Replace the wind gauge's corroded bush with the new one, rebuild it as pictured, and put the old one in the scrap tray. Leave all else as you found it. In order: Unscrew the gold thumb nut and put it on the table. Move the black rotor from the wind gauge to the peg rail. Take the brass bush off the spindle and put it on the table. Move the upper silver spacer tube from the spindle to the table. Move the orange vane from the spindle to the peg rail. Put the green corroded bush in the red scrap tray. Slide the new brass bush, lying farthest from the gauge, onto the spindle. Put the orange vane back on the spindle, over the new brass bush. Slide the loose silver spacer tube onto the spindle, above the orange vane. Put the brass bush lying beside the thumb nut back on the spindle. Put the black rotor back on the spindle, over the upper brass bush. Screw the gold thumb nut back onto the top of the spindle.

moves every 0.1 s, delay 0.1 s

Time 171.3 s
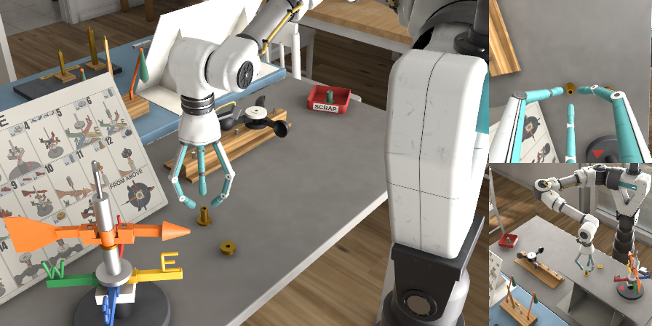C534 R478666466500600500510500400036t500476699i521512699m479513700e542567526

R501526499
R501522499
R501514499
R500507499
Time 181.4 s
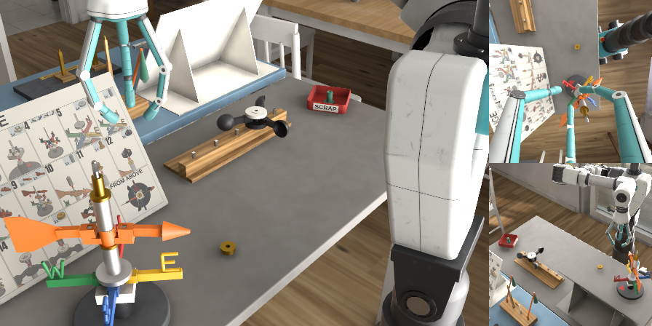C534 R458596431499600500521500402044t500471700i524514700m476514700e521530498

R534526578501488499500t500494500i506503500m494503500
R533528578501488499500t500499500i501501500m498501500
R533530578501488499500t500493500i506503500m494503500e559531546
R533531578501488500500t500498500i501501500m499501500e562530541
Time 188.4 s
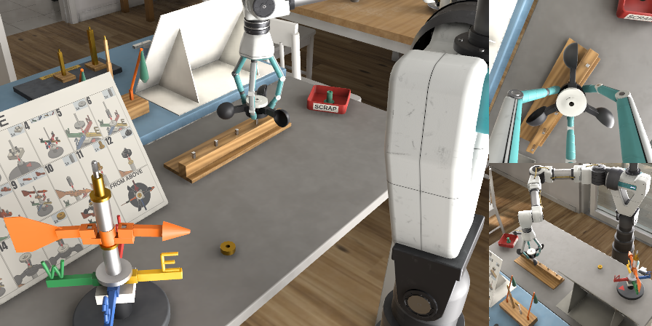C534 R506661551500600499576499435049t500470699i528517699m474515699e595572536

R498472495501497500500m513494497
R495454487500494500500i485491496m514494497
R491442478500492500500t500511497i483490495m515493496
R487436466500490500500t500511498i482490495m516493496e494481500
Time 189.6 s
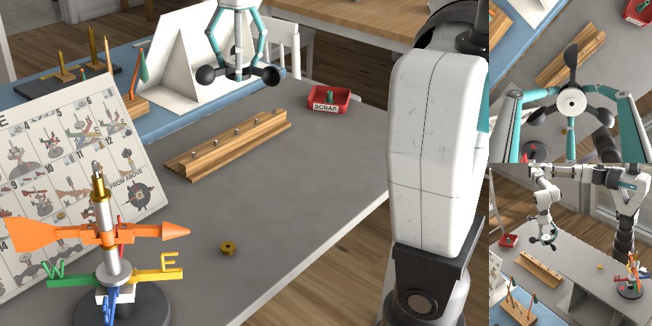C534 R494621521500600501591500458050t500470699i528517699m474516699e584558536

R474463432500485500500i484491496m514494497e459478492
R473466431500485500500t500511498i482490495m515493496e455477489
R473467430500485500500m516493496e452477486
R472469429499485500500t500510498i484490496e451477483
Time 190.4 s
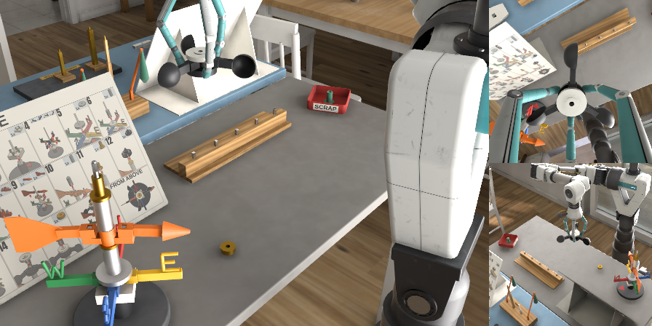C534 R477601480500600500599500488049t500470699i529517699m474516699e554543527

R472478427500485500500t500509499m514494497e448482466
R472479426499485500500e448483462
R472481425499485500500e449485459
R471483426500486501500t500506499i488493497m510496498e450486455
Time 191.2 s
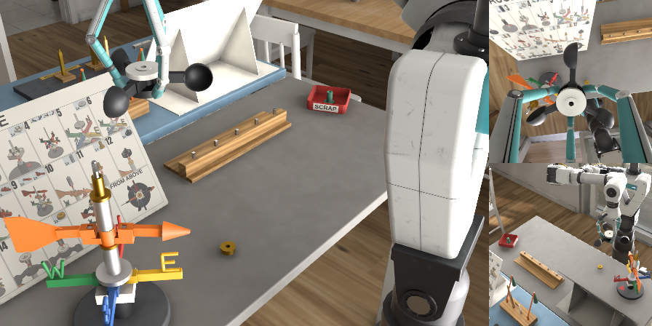C534 R461591439500600500599500517050t500469699i529517699m473516699e522532501

R471502426500488500500t500508498i487492497m512495497e461500443
R474509433500490501500t500514497i481489495m518492495
R479516444500491501500t500516496i477487493m520490494
R486519461500494501500
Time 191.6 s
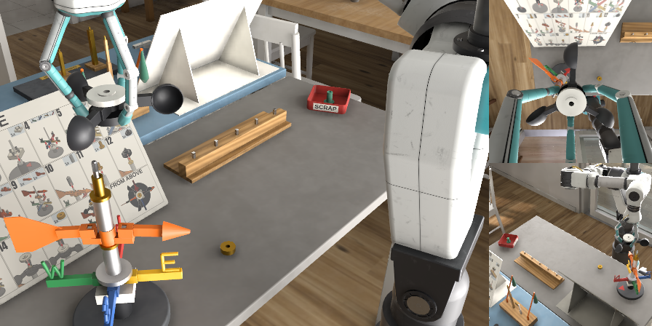C534 R452590416501600500595499530050t500469699i529517699m474516699e509531483

R492519476500495501500t500513497i480488494m518491495
R497516488t500511498i481489495m517492496
R499512495i482489495
Rt500510498m516493496
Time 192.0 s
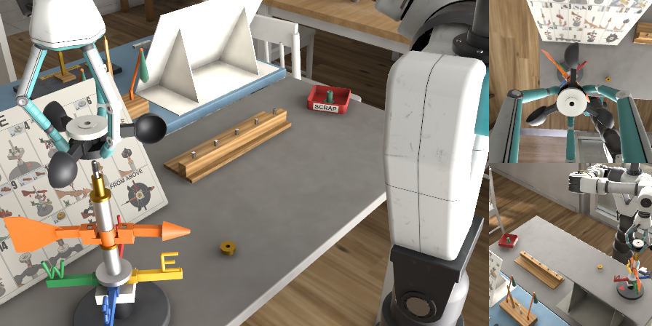C534 R448596404500600501593500537049t500470699i528517699m474516699e504535475

Ri483490496m515493496
Rt500509498i484490496m514494496
hold
hold
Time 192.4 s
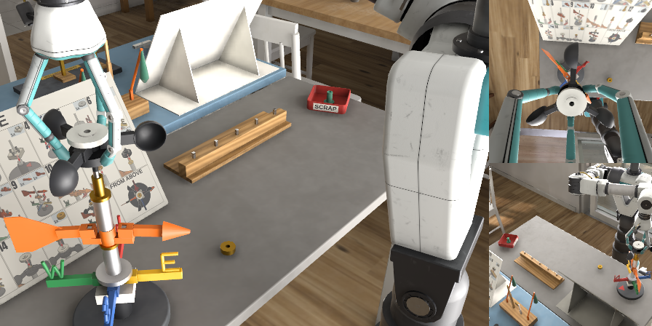C534 R447598403500600500593500537049t500470699i529517699m474516699e503536476

Rt501510498i482490495m515493496
hold
hold
R501500499
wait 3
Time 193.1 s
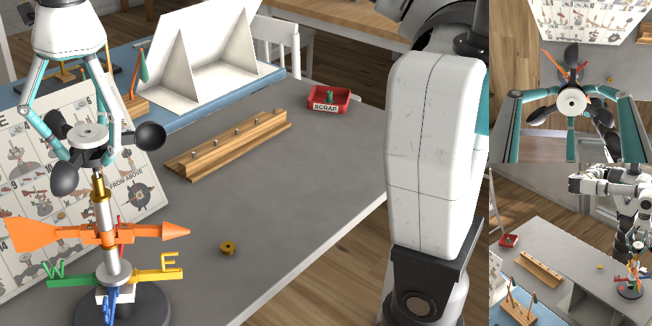C534 R448599404500600500593500537049t500470699i529517699m474516699e503536476

hold
R501506498i483491495m514494496
R501512497e500505503
R501517498e498507502
R501517498499500501500t501510498i482490495m515493496e499506504
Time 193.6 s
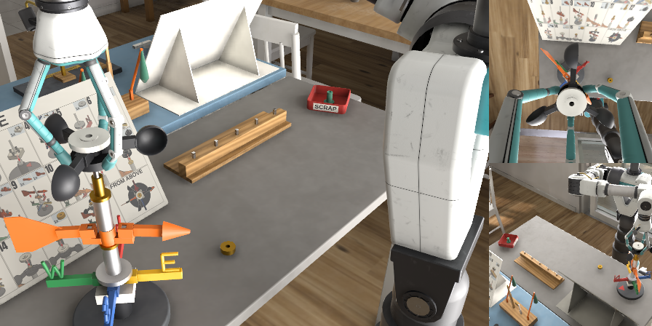C534 R448600404500600500593500537049t500470699i529517699m474516699e503537476

R503515499498500505500t501510498i481489495e504507514
R505511500496500509500
R505507501496500509500
R504505500t501510498i482490495
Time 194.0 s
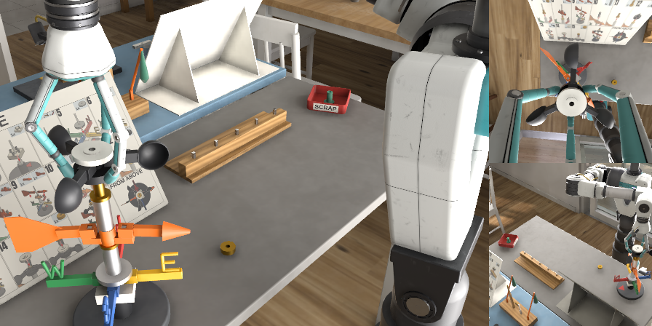C534 R448606403495600498593506537049t500470699i528517699m474516699e504538479

R501503499
R499502497
R497500497
R497500497
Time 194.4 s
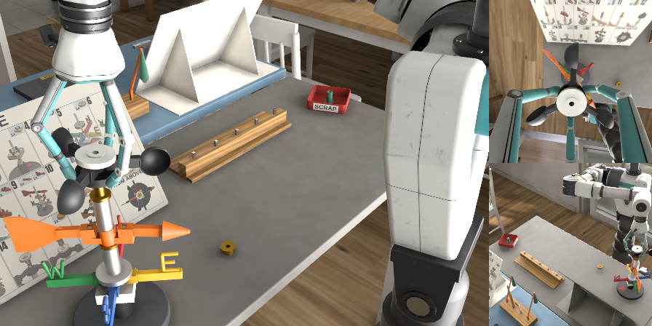C534 R448607403491600496592510537049t500470699i528517699m474516699e505539483

R496499497501500498500
R497500497502500495500
R497500497503500493500i484489496m514494497
R498500497504500492500t501508499
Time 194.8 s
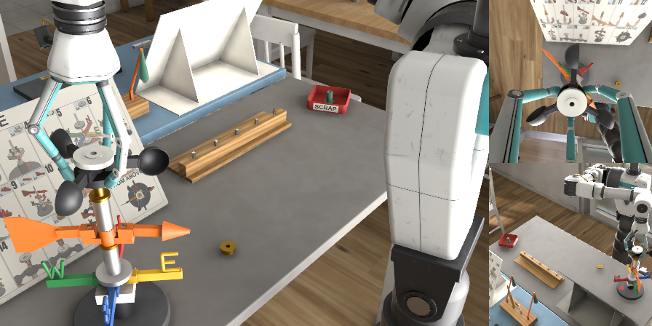C534 R447607403494600497593507537049t500471699i528518699m474516699e504540481

R499500498
R501500499t501506499i486490496m512494497
Rt501505499i488492497m510496498
Rt500504499i490493497m508497498
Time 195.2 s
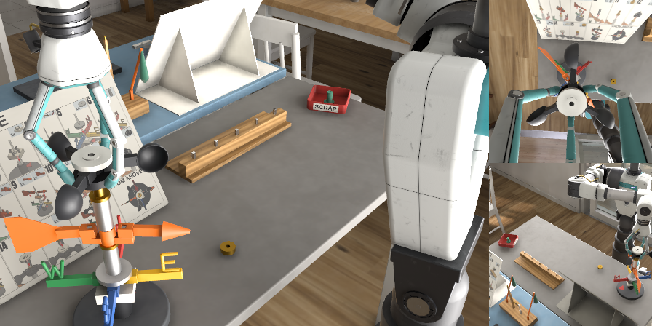C534 R447607403500600500593500537050t500470699i529517699m474516699e502540477

Rt500504499i490494498m507498499
Rm508497498
Rt500508498i484491496m512496497
Rt500509498i483490495m514495497
Ri482489495m514494497
R501499498500500501500i483490495
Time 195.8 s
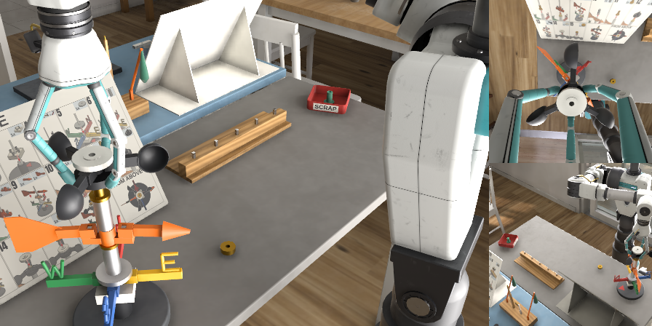C534 R448607403500600500593500537050t500470699i529517699m474516699e502540477

R502499498499500503500i484491496
R502500499m513495497
R501501499
R500502499500500500500t501508498i485492496m512495497
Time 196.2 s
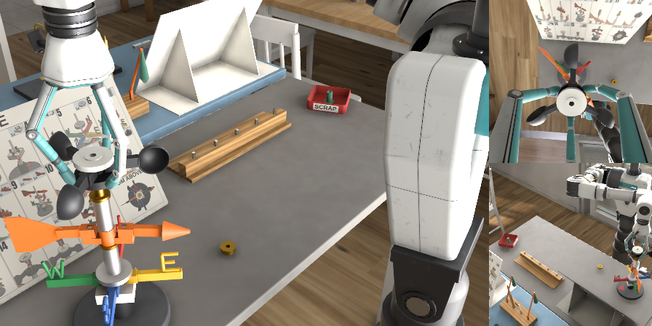C534 R448608403498600499593502537049t500470699i529517699m474516699e503540478

R500503498
R500504498501500498500
R500505498501500498500i483490496m513494497
R499509498501500498500t501510498i480488495m515493496
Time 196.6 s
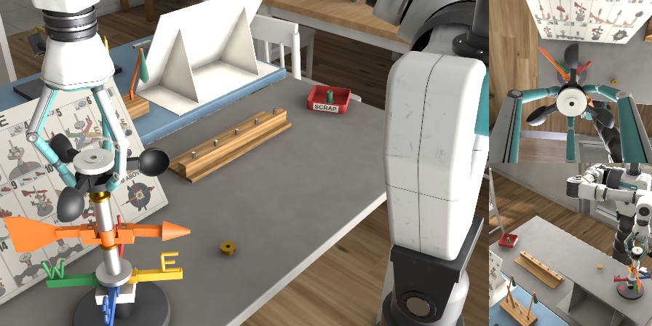C534 R448609403498600499593502537050t500470699i529517699m474516699e503540478

R500512499t501510498i480488494e497505498
R500513499t501510498i482490495e499505501
R500511499t501510498m515494496
R500507498t501509498i483490495m514494496
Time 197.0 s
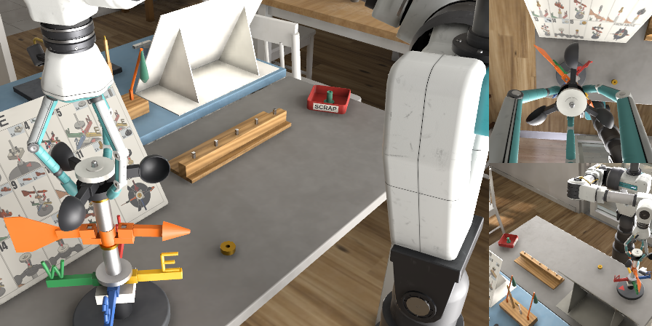C534 R448612403500600500593500537049t500470699i528517699m474516699e502542478

hold
hold
R501500499
Rt501510498i481489495m515494496
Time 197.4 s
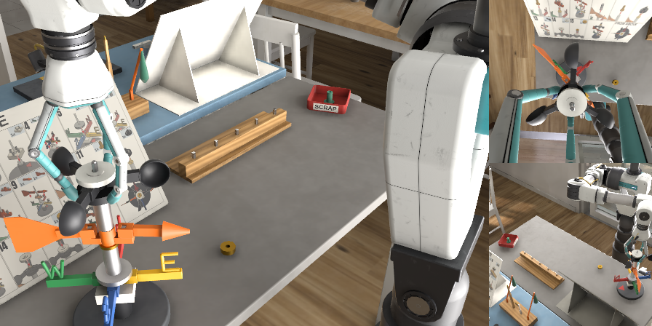C534 R448614403500600500593500537049t500470699i529517699m474515699e502542478

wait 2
Rt501508499i486492497m512495498
Rt500503499i495497499m504498499
Rt500499500i501500500m499500500
Rt500499500i501501500m499501500
Rt500498500i501501500m499501500
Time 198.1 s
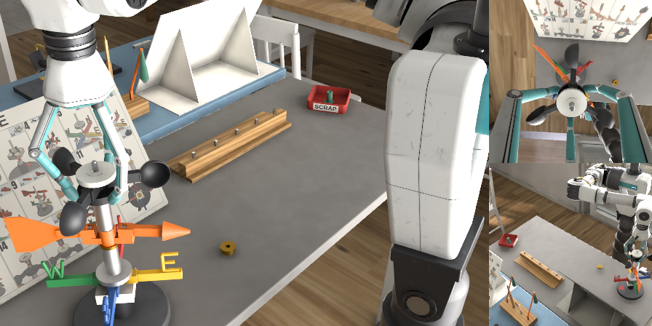C534 R448614403500600500593500537052t500468699i530518699m473516699e502543478

Rt500498500i502501500m498501500
Rt500494500i505502500m495503500
Rt500490500i507504500m491505500
Ri505503500
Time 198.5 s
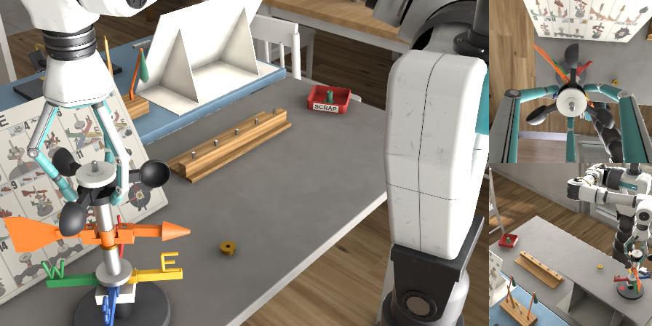C534 R448614403500600500593500537061t500464699i533519699m469518699e502542478

hold
hold
hold
R500486498
R500471498
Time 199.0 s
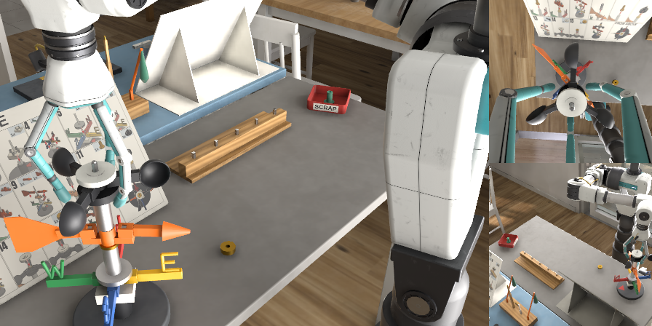C534 R448614403500600500593500537072t500457699i537522699m463522699e502542478

R501453499
R503443501t500502500i499499500m501499500e509473496
R515440511500499500500t500504500i494496500m506496500e516470507
R528443524500498500500t500501500i498499500m501499500e523473522
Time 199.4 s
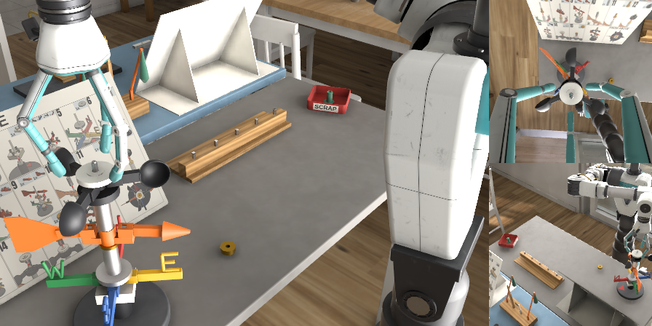C534 R448601404500600500593500537071t500458699i537521699m464521699e503538477

R544456539500496500500t500502500i498499500m502499500e534480543
R556472550500496499500t500508500i492495499m508495499e542489557
R563495556500495499500t500504500i497498500m503498500e546502565
R564515557500495499500i497499500m502499500e548514567
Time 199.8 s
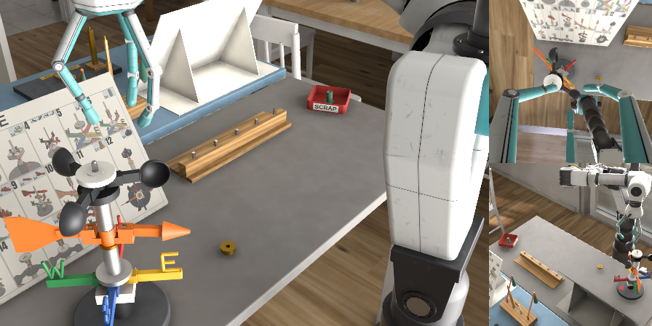C534 R460588415499600500591501540056t500465699i530517699m470517699e512530487

R560538553501494499500t500507499i491495499m508495499e545527564
R553554547501494499500t500504501i496498501m503498501e541535557
R545568538501494499500t500503501i498499501m503499501e534542548
R537577531500494499500t500501500i498499500m502499500
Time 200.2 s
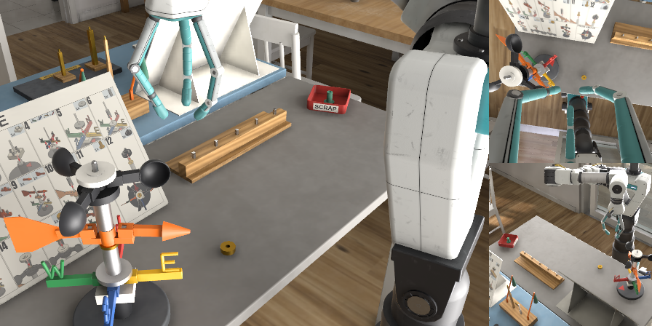C534 R478599432499600500589501546045t500469699i524514699m475514699e526536507

R530583524500494499500t500508498i489494497m511494497
R525587519500494499500t500502500i498498500m502499500e519553527
R520589514500495499500t500500501i504502501m497502501
R516590511500495500500
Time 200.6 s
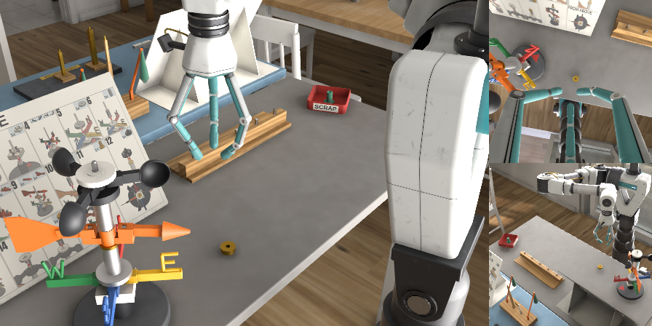C534 R487625441500600500586500551035t500473699i519511699m480512698e533551518

R512591507500495500500
R509589505500495501500
R506579502500496501500
R504566501501497501500
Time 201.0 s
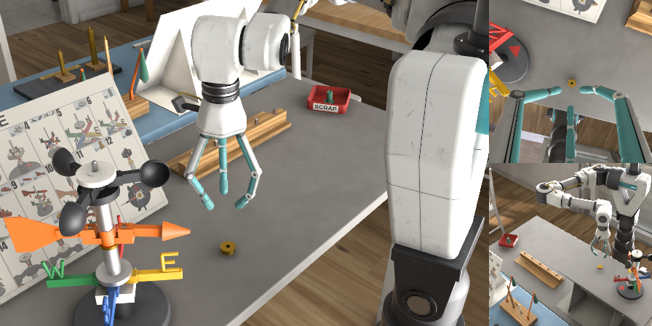C534 R490652444501600499583500555043t500472700i524514700m476514699e536569522

R503550500
R502536499501498501500
R501524499
R500514499500499500500
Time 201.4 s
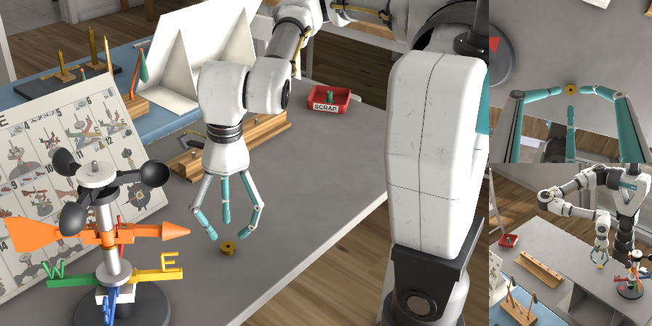C534 R491668444500600500582500557043t500472700i524514700m476514699e536581522

R500508499
R500503499
hold
hold
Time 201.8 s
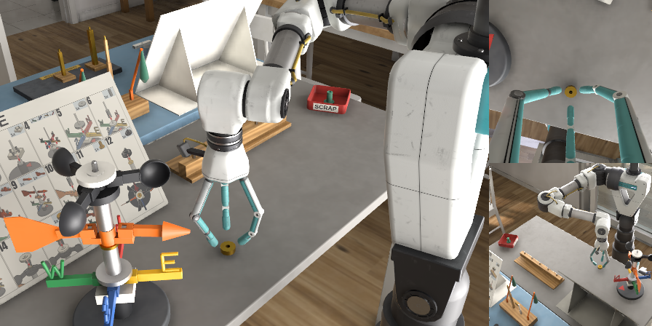C534 R491671444500600500582500558043t500472700i524514700m476514699e536583522

R500508499
R500517499
R500521499
R500518499
R501512499
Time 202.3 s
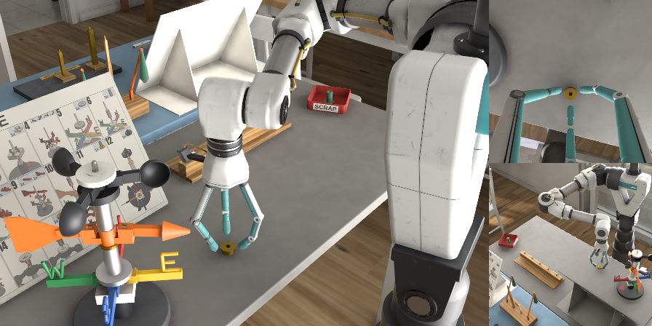C534 R491674444500600500582500558043t500472700i524514700m476514699e536585521

hold
hold
R500500499t500503500i498499500m502499500
Rt500509500i493496500m507496500
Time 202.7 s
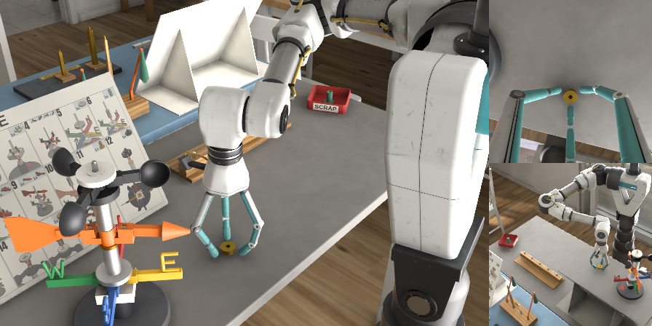C534 R491678444500600500582500558043t500472700i524514700m476514699e537587521

Rt500502499i497498499m502498499
Rt500506498i491495498m508495498
Rt500504500i497498500m502499500
Rt500503501m502499501
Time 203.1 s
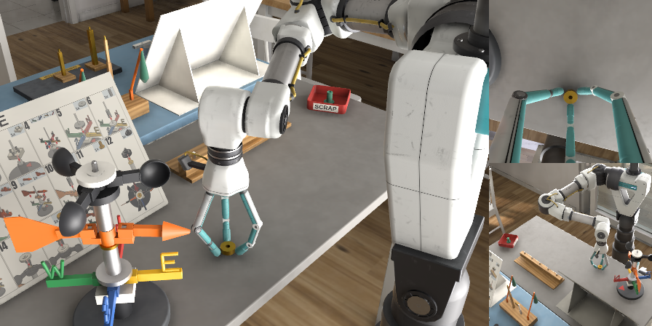C534 R491678444500600500582500558031t500477699i519511699m481511698e537587521

Rt500498501
Rt500503498i493496497m506496498
Rt500509496i487492495m513493495
Rt500512496i484491494m516491494
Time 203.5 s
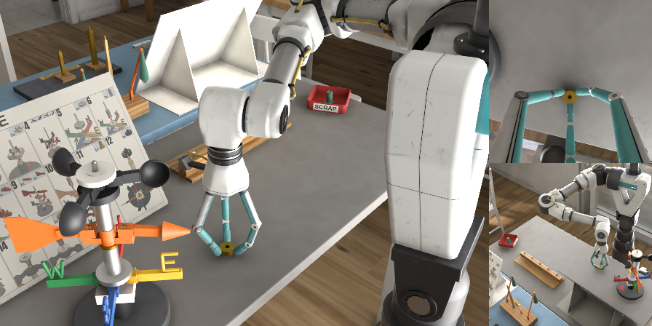C534 R491678444500600500582500558025t500480699i516509698m483509699e537587521

Ri486492495m514492495
Rt500510497
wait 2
R500486499e501489502
R500475499e501481504
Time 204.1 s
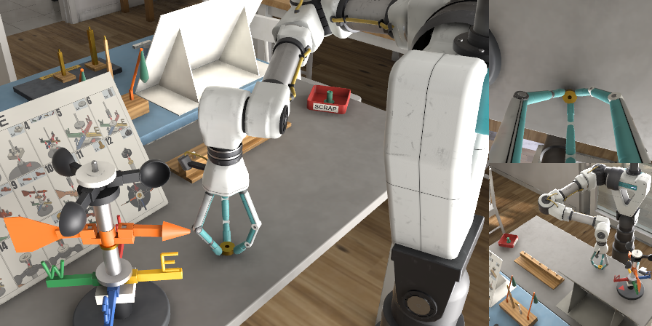C534 R491678444500600500582500558023t500481698i515509698m485509698e537587521

R500468499
R500471498
R501480498
hold
